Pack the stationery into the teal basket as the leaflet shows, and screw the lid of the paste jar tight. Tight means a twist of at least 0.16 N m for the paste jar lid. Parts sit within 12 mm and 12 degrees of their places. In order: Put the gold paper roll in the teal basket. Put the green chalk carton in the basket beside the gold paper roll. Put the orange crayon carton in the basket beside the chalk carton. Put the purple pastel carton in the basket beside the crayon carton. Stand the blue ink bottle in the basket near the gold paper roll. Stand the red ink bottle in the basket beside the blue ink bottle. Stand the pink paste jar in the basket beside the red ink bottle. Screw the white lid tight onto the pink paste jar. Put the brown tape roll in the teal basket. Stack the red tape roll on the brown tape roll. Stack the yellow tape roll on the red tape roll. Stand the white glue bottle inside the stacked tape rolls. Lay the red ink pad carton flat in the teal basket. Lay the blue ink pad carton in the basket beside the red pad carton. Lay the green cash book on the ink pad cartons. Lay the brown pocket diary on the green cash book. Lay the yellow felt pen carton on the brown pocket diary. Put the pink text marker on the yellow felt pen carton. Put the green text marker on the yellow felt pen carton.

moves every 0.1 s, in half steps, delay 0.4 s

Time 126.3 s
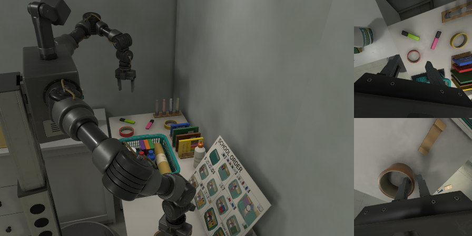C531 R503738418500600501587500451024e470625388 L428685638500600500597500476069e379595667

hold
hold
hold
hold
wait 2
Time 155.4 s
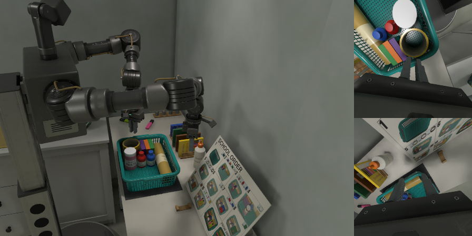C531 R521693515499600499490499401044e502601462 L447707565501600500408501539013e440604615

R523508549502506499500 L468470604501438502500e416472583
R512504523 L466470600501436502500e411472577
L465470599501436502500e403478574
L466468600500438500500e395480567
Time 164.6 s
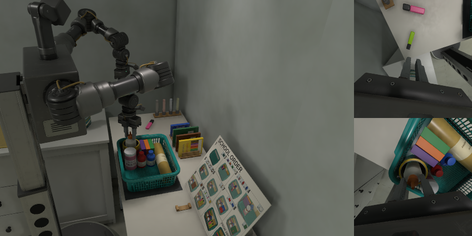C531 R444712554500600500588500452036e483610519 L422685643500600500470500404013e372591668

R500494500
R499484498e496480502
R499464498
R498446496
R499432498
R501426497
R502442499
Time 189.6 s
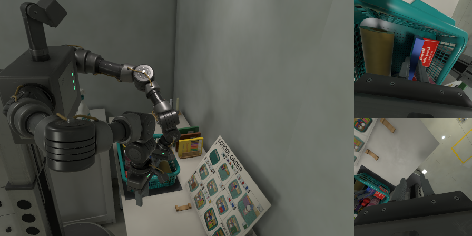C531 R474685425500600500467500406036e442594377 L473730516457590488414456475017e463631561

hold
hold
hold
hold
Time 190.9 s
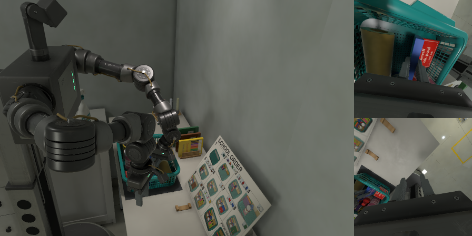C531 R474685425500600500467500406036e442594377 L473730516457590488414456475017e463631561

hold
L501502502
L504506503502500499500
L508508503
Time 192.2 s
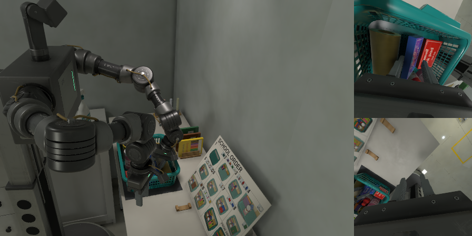C531 R474685424500600500467500406036e442594377 L476731517457590488414456475046e462632558

hold
L500502500
hold
hold
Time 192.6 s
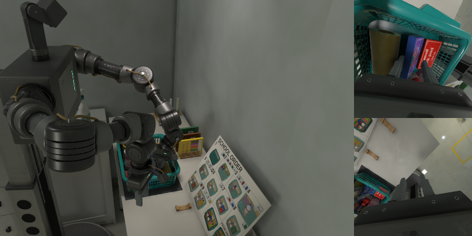C531 R474685425500600500467500406036e442594377 L476731517458590488414456475046e462632558

hold
L504496503
L506492504
L508486503
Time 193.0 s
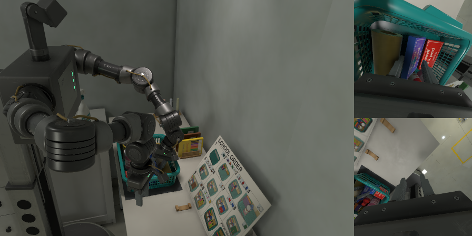C531 R474685425500600500467500406036e442594377 L477731517458590488414456475046e462633557

L511478504
L520462503
L526448507
L527438518504492498500
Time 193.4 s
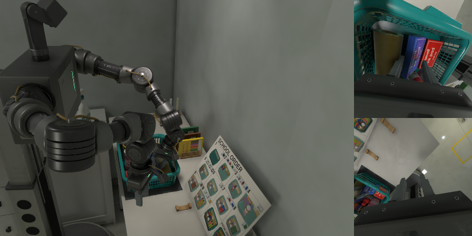C531 R474685425500600500467500406036e442594377 L478730517458590488414456475046e462632557

L526436534509482495500
L533452560518466491500
L538476579524454486500
L543492590526446485500
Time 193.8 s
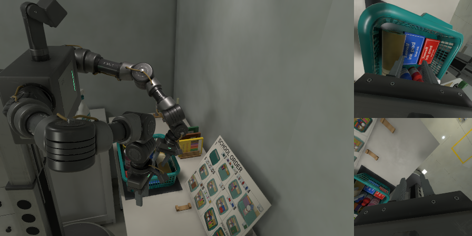C531 R474685424500600500467500406036e442594377 L482722518458590488414456475046e463627557

L549492592523444484500
L545490589521442485500
L543490586520442483500
L544492587518442482500
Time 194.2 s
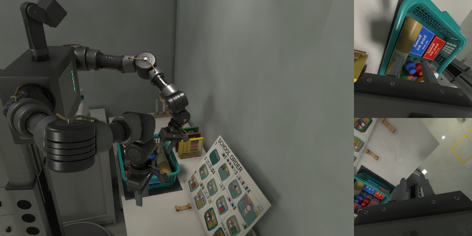C531 R474685424500600501467501406036e442594377 L489714531468594491421468448046e465619568

L547492588515442481500
L549492592514440479500
L545492594511440478500
L544490592509442478500
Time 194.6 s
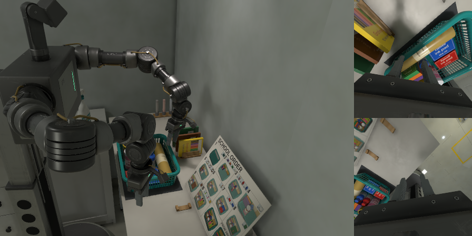C531 R474685425500600501467501406036e442594377 L497713547480598494443484420046e465617583

L543486588507442478500
L542488578503446480500
L536490567502452481500
L528494551502464486500
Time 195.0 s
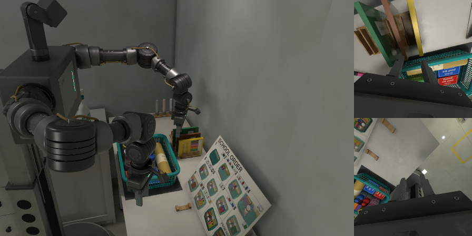C531 R474685425500600501467501406036e442594377 L508711568497600499485499401046e463616597

L519496533500478491500
L511498517500488496500
hold
hold
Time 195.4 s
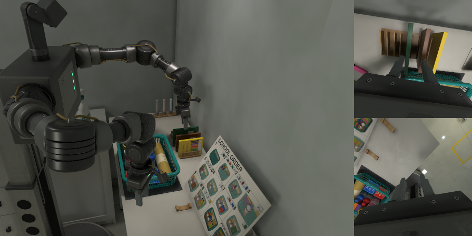C531 R474685425500600500467500406036e442594377 L516708583511599503522501402046e460616608

hold
L498508501500502500485
L498516501
L500530504500502500500
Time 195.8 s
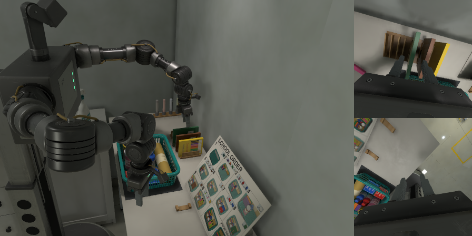C531 R474685425500600500467500406036e442594377 L518708587513599504529500404046e459616611

L502538504
L502542504500502500500
L503538501
L504528500
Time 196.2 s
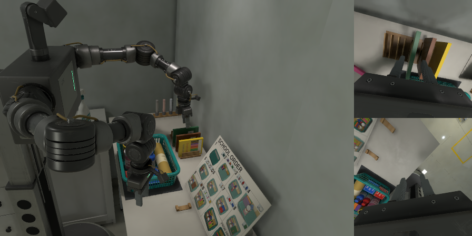C531 R474685425500600500467500406036e442594377 L517710587513599504529500404036e459617611

L504516498
L502504499
L500502500
hold
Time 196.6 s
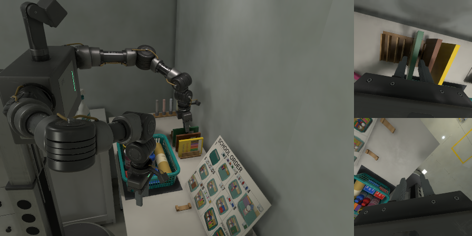C531 R474685425500600500467500406036e442594377 L518718587513599504527500404031e459623609

hold
hold
L500500500500500500469
hold
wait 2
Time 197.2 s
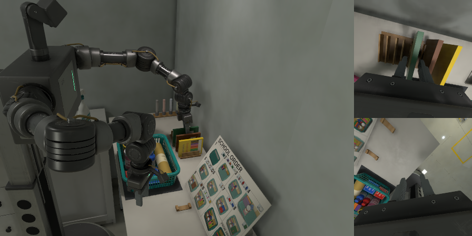C531 R474685425500600500467500406036e442594377 L518720587513599504527500404031e460624608

hold
hold
hold
hold
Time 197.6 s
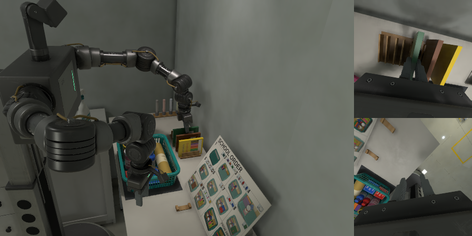C531 R474685425500600500467500406036e442594377 L518720587513599504527500404011e460624608

L498492501
L499484503
L501462502
L501440502
L503414505
L501398506
L496388496
L483390480497500499500e488422513
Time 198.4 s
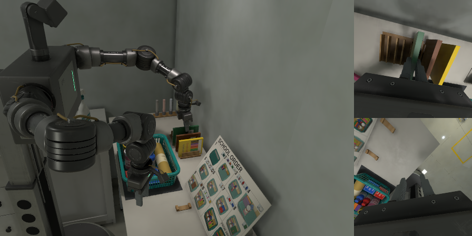C531 R474685425500600500467500406036e442594377 L518717587513599504528500404011e459622609

L464414451492500497500e484426517
L444448425489500496500e483448520
L431484405487500497500
L429508395485500497500
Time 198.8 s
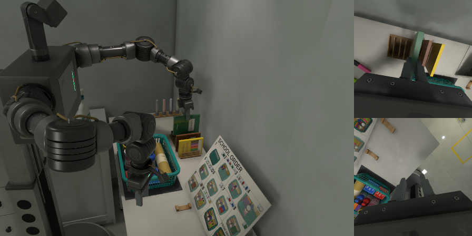C531 R474685425500600500467500406036e442594377 L519700588513599504527500404011e458610612

L430520390483502497500
L432520393483502497500
L429520390483500497500
L424520390485500497500
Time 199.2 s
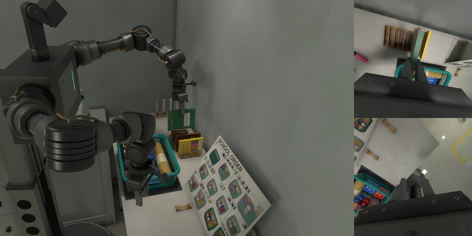C531 R474685425500600500467500406036e442594377 L511685577516599499528495404011e455600616

L428520389485500497500
L432518389485500497500
L434518392483500497500
L434520397482502496500
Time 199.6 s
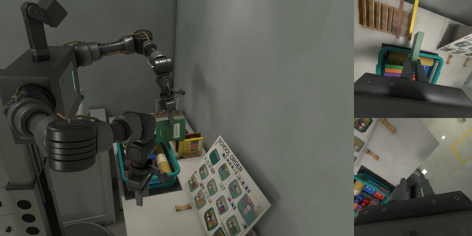C531 R474685425500600500467500406036e442594377 L497689555518598488527484405011e457605614

L437520406484502495500
L440518418487500497500
L456514439490500498500
L469508457
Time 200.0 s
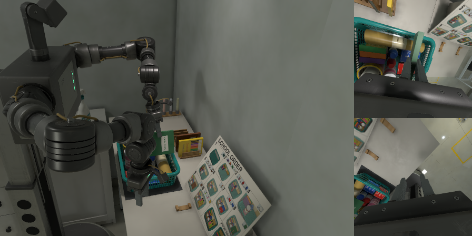C531 R474685424500600500467500406036e442594377 L481693530521595477527472408011e461611604

L487502480497500499500
hold
hold
L499500503
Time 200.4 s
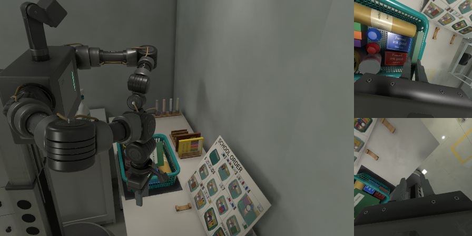C531 R474685424500600500467500406036e442594377 L469697513524592468525462411011e464618593

hold
hold
L498506501
L498514501
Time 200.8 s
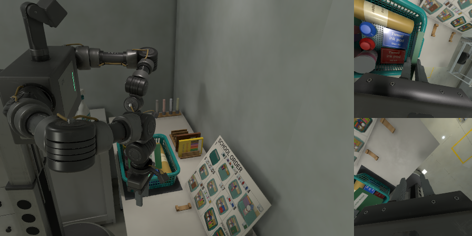C531 R474685425500600500467500406036e442594377 L468698510524591467525461411011e464619591

L497528499
L499538498
L500548496
L498552496
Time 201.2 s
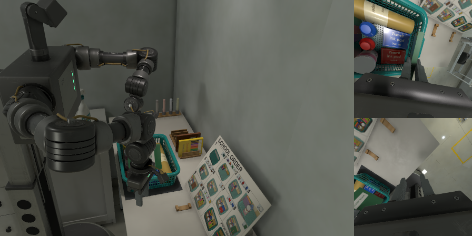C531 R474685424500600500467500406036e442594377 L468699510524591467525461411011e464619591

L499550498
L502544499
L501534502
L498524501
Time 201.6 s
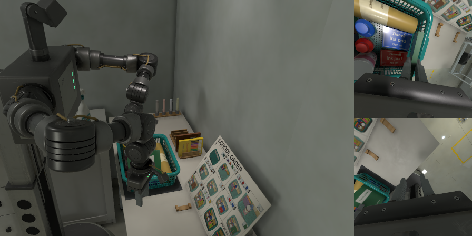C531 R474685425500600500467500406036e442594377 L468707510524591467525461411011e464626590

L498512501
L498506501
L498502501
hold
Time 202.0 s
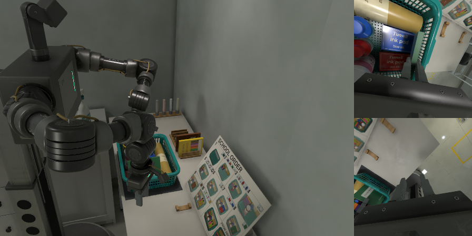C531 R474685425500600500467500406036e442594377 L468716510524591467525461411011e463634591

L500500500
hold
hold
L500500500500500500519
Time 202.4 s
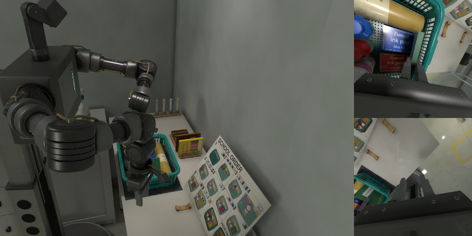C531 R474685424500600500467500406036e442594377 L468717510524591467525461411011e462636591

hold
hold
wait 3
L498502501
L498504505
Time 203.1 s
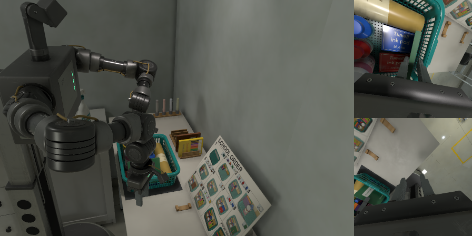C531 R474685425500600500467500406036e442594377 L468717510524591467525461411023e462636591

L496506513e497502513
L493510522e497502520
L491514527e494506523
L489516528
L489518528
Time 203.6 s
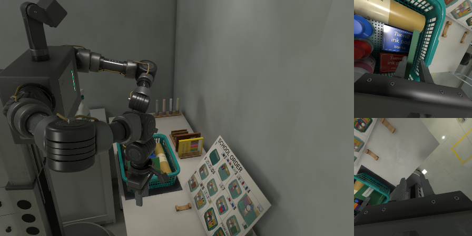C531 R474685424500600500467500406036e442594377 L467718510524591467525461411030e462636591

L489518528
L492520529
L494522528
L494524528
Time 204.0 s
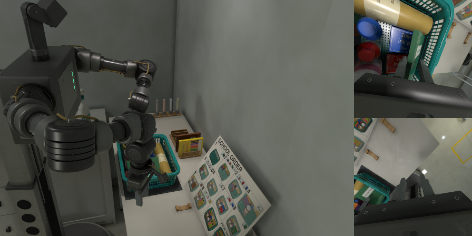C531 R474685425500600500467500406036e442594377 L466721515524591467525461411031e461637596

L492522524
L494518519
L496514511
L498508505
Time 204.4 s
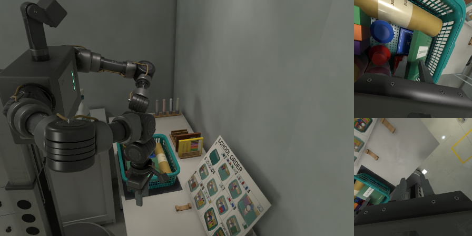C531 R474685425500600500467501406036e442594377 L464724520524591467525461411030e459641602

hold
hold
L500500500
hold
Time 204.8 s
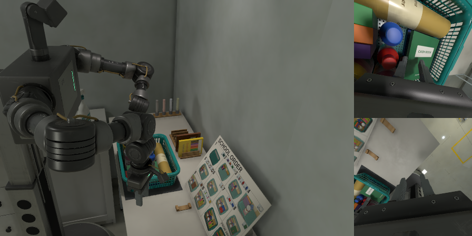C531 R474685425500600500467500406036e442594377 L463729524524591467525461411030e456644606

hold
L499498503
L499492503
L499484507
L498476510
L496462513
L498448519
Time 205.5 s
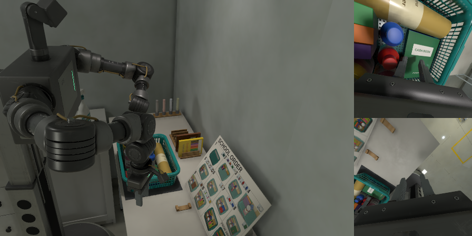C531 R474685425500600500467500406036e442594377 L463729525524591467525461411030e456644607

L512440528503500501500e508436516
L531440538505500502500
L562458552513500503500
L588482567518500504500
